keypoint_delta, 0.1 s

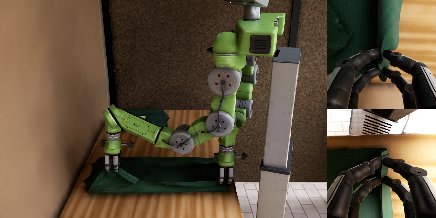R 253 872 1296, 0 100 0, -4 0 -100, 0, tips 18 -6 147, 18 9 147, -18 8 147, -18 -8 147. L -243 792 1286, -8 100 0, -5 0 -100, 0, tips 18 8 147, 18 -8 146, -18 -8 147, -18 8 147. Base. Camera 1731, -1 37 93, 100 3 0

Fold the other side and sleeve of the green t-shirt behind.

R500499503501500504501500495t500526485i500464477m500463475r500535477 L501499512499500506499500497t500475486i500534478m500535477r500464476 B500500500
